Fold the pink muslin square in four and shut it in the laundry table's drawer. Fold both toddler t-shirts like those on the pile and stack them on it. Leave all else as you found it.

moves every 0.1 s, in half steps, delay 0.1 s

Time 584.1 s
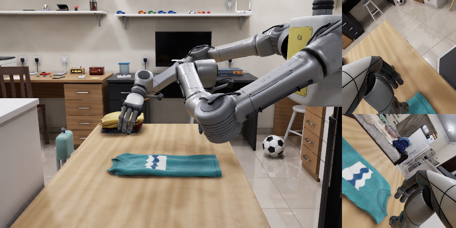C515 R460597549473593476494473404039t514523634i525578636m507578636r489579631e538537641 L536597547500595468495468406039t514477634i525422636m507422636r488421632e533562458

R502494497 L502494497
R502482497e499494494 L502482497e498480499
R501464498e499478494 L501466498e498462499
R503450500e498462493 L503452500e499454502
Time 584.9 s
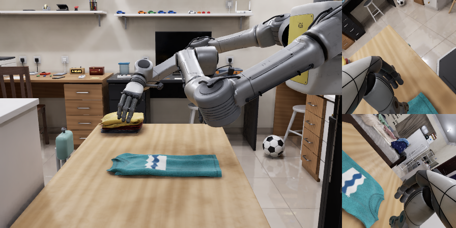C515 R460585549473593476494473404039t514523634i525578636m507578636r489579631e538526642 L536585547500595467495467406039t514477634i525422636m507422636r488421632e532551458

R501458498e498464493 L501460498e501460498
R503470500e499474492 L504472498e504468498
L504488498
hold
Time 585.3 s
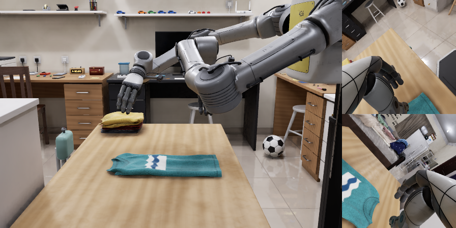C515 R460578549473593476494473404039t514523634i525578636m507578636r489579631e538518641 L536577547500595467495467406039t514477634i525422636m507422636r488421632e533542458

hold
hold
hold
R508498503500508497500t500499500i500501500m500502500r500502500 L495498486503496500500t500501500i500498500m500498500r500499500
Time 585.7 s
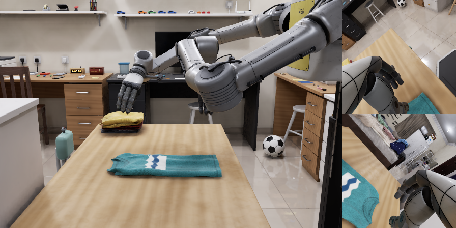C515 R460578549473593475494473404039t514523634i525578636m507578636r489579631e538518641 L536577547500595467495467406039t514477634i525422636m507422636r488421632e533542458

R511498511501514493500m500501500r500501500 L487500475506494499500i500499500m500499500
R513498515502520491500t500498500i500503500m500502500r500502500 L484500465507492501500t500502500i500497500m500498500r500498500
R514500518502522491500t500499500i500501500m500501500 L484496462510490500500t500501500i500499500r500499500
R515498519502524491500t500497500i500503500m500503500r500503500 L479498458510488500500t500503500i500497500m500497500r500497500
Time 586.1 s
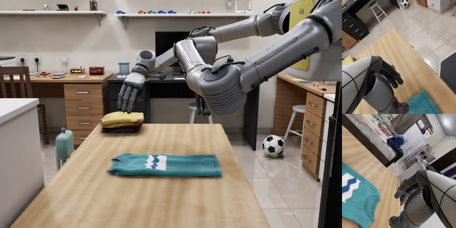C515 R461578551475594478484474405041t514522634i525580636m507580636r489580631e539515644 L533578542501596470499470404042t514478634i525420636m507420636r488420632e535543452

R517498524501526488500t500499500i500501500m500501500r500501500 L474500455510488500500t500501500i500499500m500499500r500499500
R517498524501528488500t499497500i500503500m500503500r500503500 L471500452511488499500t500503500i500497500m500497500r500497500
R518500522501530488500t500499500i500501500m500501500r500501500 L469500448513486500500t500501500i500499500m500499500r500499500
R520500520501530488500t499497500i500503500m500503500r500503500 L469502445513486500500t499503500i500497500m500497500r500497500
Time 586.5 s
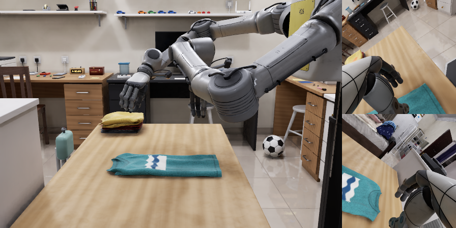C515 R464578557479596484464477410046t514520634i525582636m507582636r489583631e540507648 L528578534504598479507478403046t514480634i525418636m507418636r488417632e540545439

R520498520501530488500t500499500i500500499m500501500r500501500 L470500444514484498500t500501500i500499500m500499500r500499500
R522498517501528488500t499497500i500503500m500503500r500503500 L469500445514484498500t499503500i500497500m500497500r500497500
R523500516501528488500t500499500i500501500m500501500r500501500 L469500445513484500500t500501500i500499500m500499500r500499500
R526502512501528488500t499497500i500504500m500503500r500503500 L468498447513486500500t499503500i500497500m500497500r500497500
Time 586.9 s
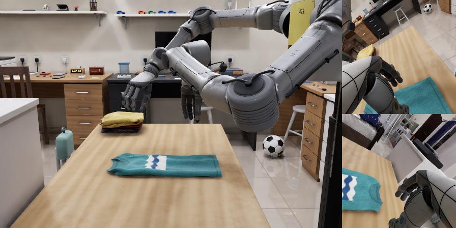C515 R467579562484598488443481420050t513518634i525584635m507585636r489585631e539492648 L521578522507599489518488402051t513482634i525415636m507415636r488415632e549546426

R527504511500528490500t500499500i500501500m500501500r500501500 L469498445514486501500t500501500i500499500m500499500r500499500
R530508511497530490500t499496500i500503500m500503500r500503500 L470500444514484498500t499504500i500497500m500497500r500497500
R534510511496532489500t500499500i500501500m500501500r500501500 L472502445513484500500t500501500i500499500m500499500r500499500
R536512513495532491500t499496500i500503500m500503500r500503500 L472502448513486500500t499504500i500497500m500497500r500497500
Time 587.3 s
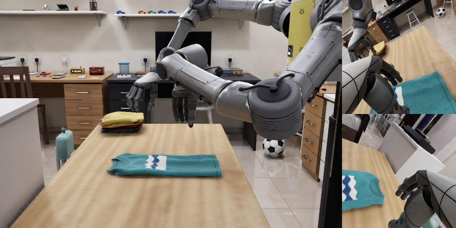C515 R472581565489599490426485434055t513515634i525587636m507587636r489587631e537478642 L514578511508600500529498404056t513485634i525413636m507413636r488413632e558547416

R536516513495532491500t500499500i500501500m500501500r500501500e496488489 L473502451513488500500t500501500i500499500m500499500r500499500
R537518511495530491500t499497500i500503500m500503500r500503500e500506503 L476502456510488500500t499503500i500497500m500497500r500497500
R537518511495530491500t500499500i500501500m500501500r500501500e503514510 L480500461508488499500t500501500i500499500m500499500r500499500
R535516510493528492500t500497500i500503500m500503500r500503500e505520516 L480500464508490499500t500503500i500497500m500497500r500497500
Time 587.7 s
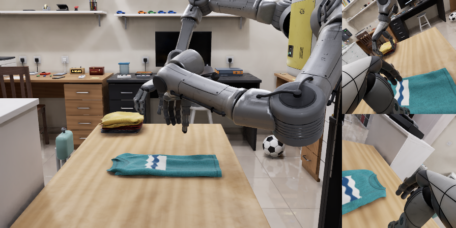C515 R480584568494599487412489454060t512513634i525589636m507589636r489590631e536475640 L509579501508599510538507408061t512487634i525411636m507411636r488410632e566548410

R532514507492524494500t500498500i500501500m500501500e505524516 L482500468507490501500i500499500m500499500
R525510507495518496500t499497500i500503500m500503500r500503500e505522514 L485500473506492499500t499503500i500497500m500497500r500497500
R519508505498514496500e502518507 L490498480504494501500
R512504501 L496498489
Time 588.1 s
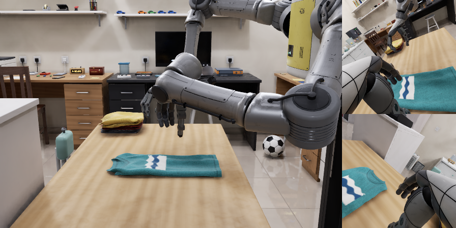C515 R486587571496599483405491471065t512510634i525592636m507592636r489593631e538479644 L504579494508598517544511411066t512490634i525408636m507408636r488407632e571549407

R506500499498502499500r500501500 L500498497
L502498501500500500500
L502498501
hold
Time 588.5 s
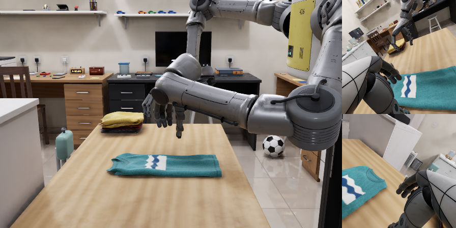C515 R487588571497598483404493475068t512509634i525593636m507593636r488594631e538480645 L503579493507598518545513412068t512491634i525407636m507407636r488406632e572549406

hold
R503498502
hold
R502500501
hold
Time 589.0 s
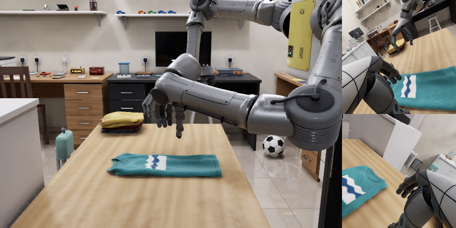C515 R487588571497598483404493475068t512508634i525593636m507593636r488594631e538480645 L503579493507598518545513412068t512491634i525407636m507407636r488406632e572549406

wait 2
L503498502
L503492510504502501500e496498502
L502484524511504506500e495498504
L501474541520504510500e494500505
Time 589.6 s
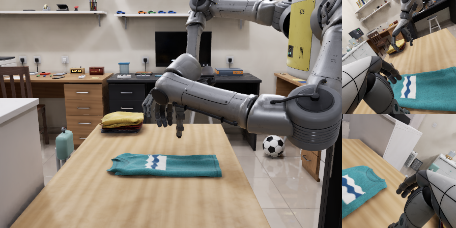C515 R487588571497598483404493475068t512508634i525593636m507593636r488594631e538480645 L504579494507598519545514412068t512491634i525407636m507407636r488406632e572549406

L500460558527504514500e494504508
L500448568535504517500e493504509
L498438574541502519500e493506509
L495430575545496520500e493508509
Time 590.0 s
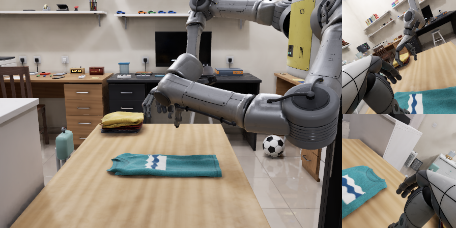C515 R487588571497598483404493475068t512508634i525593636m507593636r488594631e538480645 L503571505499593536540534415069t512491634i525407636m507407636r488406632e571548407

L490422571549490518500e493510512
L482418562551482517500e493510512
L472426546547474511500e493512515
L461442530542466505500e495514516
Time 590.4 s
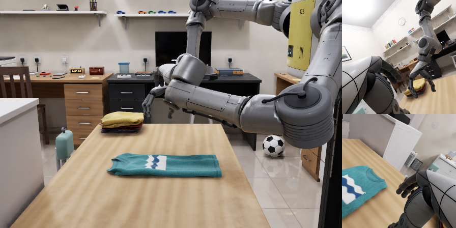C515 R487588571497598483404493475068t512508634i525593636m507593636r488594631e538480645 L499555521484575564538565434069t512491634i525407636m507407636r488406632e569548408

L452462516536458500500e495516519
L446486501526450492500e494516518
L441512487516448482500e492516519
L440542476506446469500e488516521
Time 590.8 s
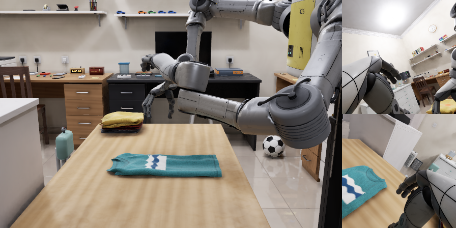C515 R487588571497598483404493475068t512508634i525593636m507593636r488594631e538480645 L488546526464558574553577465069t512491634i525407636m507407636r488406632e567549410

L451576472494450459500e487514523
L472606471481456452500e486512522
L499620472471466449500e487508520
L524624476465476450500e485506519
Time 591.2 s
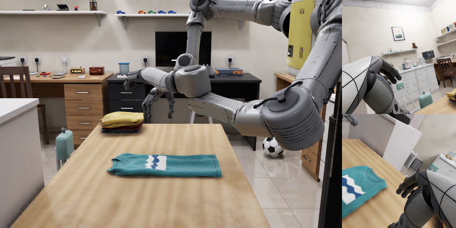C515 R487588571497598483404492475068t512508634i525593636m507593636r488594631e538480645 L478561520459570558580558487069t512491634i525407636m507406636r488406632e565552414

L541618476463484450500e486504517
L554606479462492455500e485502516
L558586481467498461500e486500515
L552564485473500469500e489500511
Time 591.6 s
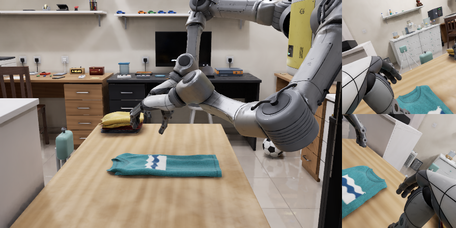C515 R487588571497598483404492475068t512508634i525593636m507593636r488594631e538480645 L486587514482592534596523488069t512491634i525407636m507407636r488406632e563554417

L540542488480502477500e488498509
L525524494488502486500e489498507
Le494498505
L503498500
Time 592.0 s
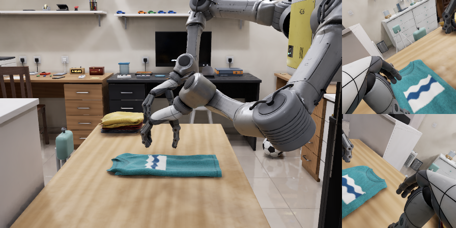C515 R487588571497598483404492475068t512508634i525593636m507593636r488594631e538480645 L495597511499598521599505485069t512491634i525407636m507407636r488406632e562554419

L501498498498500499500
hold
hold
R505504491500502500500e495516496 L502502501
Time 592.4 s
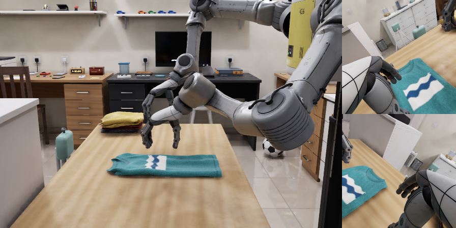C515 R487588571497598483404493475068t512508634i525593636m507593636r488594631e538480645 L495597511500598520599503485069t512491634i525407636m507407636r488406632e561553419

R507512478500504500500e492532497 L502506501
R510520467498506499500e487544487 L503510500
R511522460498506499500e485548483 L503512500
R508522453498506499500 L503514500
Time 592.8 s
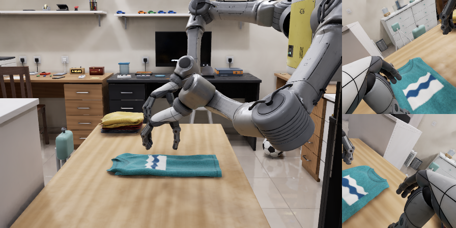C515 R488591567497598482403493477068t512508634i525593636m507593636r488594631e537485644 L496599511500598520599503485069t512491634i525407636m507407636r488406632e562554419

R508522451498508499500 L503516500
R508526448498508499500 L503516500
R509528446498508499500e473536451 L503516500
R511530447498508499500e477536452 L503518500
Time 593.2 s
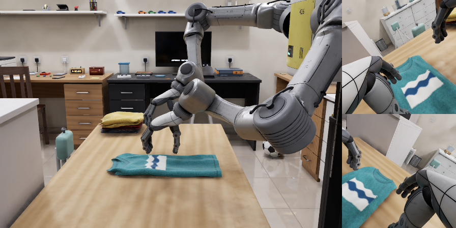C515 R489597557498598481402494483068t512508634i525593636m507593636r488594631e532493637 L496602511500598520599503485069t512491634i525407636m507407636r488406632e563556420

R508530451497508500500e478534450 L503518500
R508530453499506502500e483538456 L502516501
R510534457500506500500e486540459 L502518501
R510532465498506499500e490538461 L501518498
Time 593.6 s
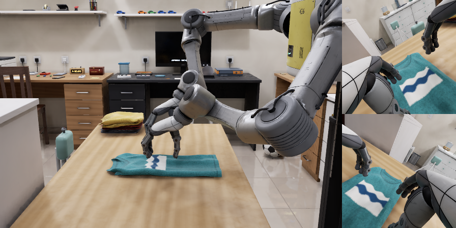C515 R491603546497598480401495488068t512508634i525593636m507593636r488594631e528501627 L496606511500598520599503485069t512491634i525407636m507407636r488406632e564558420

R506530469 L501518498
R506528479500502500500 L503518500
R503524487500502500500 L504520501
R502524494 L503520502
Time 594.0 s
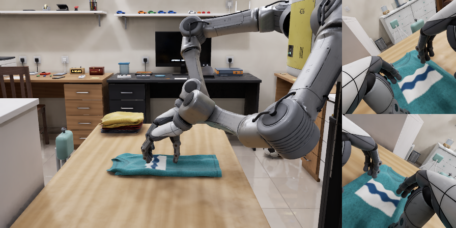C515 R492611540498598480401496491068t512508634i525593636m507593636r488594631e526508620 L496611511500598520599503485069t512491634i525407636m507407636r488406632e566559421

R503526500 L502522501
R500524503 L500526500
R500524503e502520494 L503526500
R502520501e501514493 L503520500
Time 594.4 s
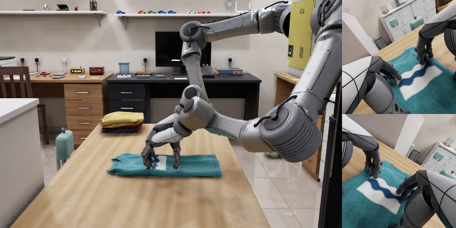C515 R492616539498598480400496491068t512508634i525593636m507593636r488594631e527513619 L496616511500598520599503485069t512491634i525407636m507407636r488406632e567562422

R503514500 L503514502
R502506501 L503508502
hold
Rm499501500 Lr501499500
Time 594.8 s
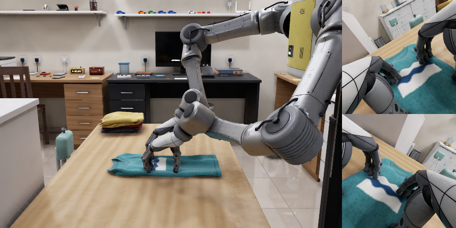C515 R492619539498598480400496491068t512508634i525593636m507593636r488594631e527515618 L496619511500598520599503485069t512491634i525407636m507406636r488406632e568563423

Ri500499500m499498500r500498500 Li500501500m499502500r501501500
Rt501503500i500496500m500496500r500496500 Li500500499m499500500r500504500
Rt500504500i500497500m500499500r500494500 Lt500494500i500503500m500502500r500506500
Rt500510500i499495500m500497500r500495500 Lt500489499i500506500m500503499
Rt501516499i499493500m500496499r500495500 Lt501485499i500508500m500505499r500503500
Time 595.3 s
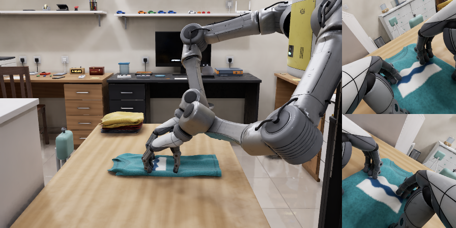C515 R492619539498598480400496491065t512509634i525591636m507591636r489591631e527515618 L496619511500598520599503485068t512491634i525407635m506407636r489409632e568563423

Rt501515498i499492499m500495499 Lt501485499i500508500m500506500r500504500
Rt501513498i500492499m500493499r500494500 L500502500t500487499i500508500m500507500r500506500
Rt500510498i500492499m500492499r500493500 Lt500490498i499508499m500508499r500508500
Rt500508499i500493500m500492500r500493500 Lt500491498i499508499m500508499r500508500
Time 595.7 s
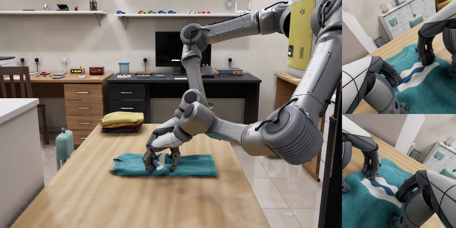C515 R492619539498598480400496491044t514524633i524582635m507586635r489585631e527515618 L496619511500598520599503485044t514476633i525417635m506413635r489414632e568563423

Rt500506500i500494500m500494500r500493500 Lt500495499m500507499r500507500
Rt499501500i500497500m500496500r500494500 Lt499500500i500502500m500504500r500506500
Rt499502500i500497500m500496500r500494500 Lt499500500i500502500m500503500r500505500
Rt499500500m500496500r500495500 Lt499497500i500503500m500503500
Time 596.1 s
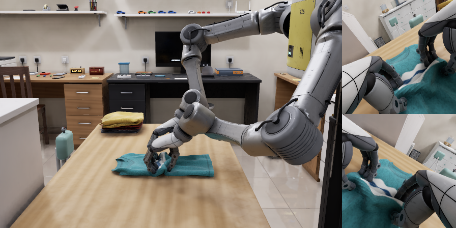C515 R492619539498598480400496491029t516531632i524574635m507578634r489577631e527516618 L496619511500598520599503485030t516469632i524425634m507422634r489423632e569564423

Rt499501500i500498500 Lt499495500i500504500m500504500r500503500
Rt500507499i500495499m500496500r500497500 Lt500493499i500504499m500504500r500503500
Rt500508499i500495499m500496500 Lt500493499i500505499m500505500r500503500
R504500501t500508499i500495499m500496500r500497500 Lt500494499r500504500
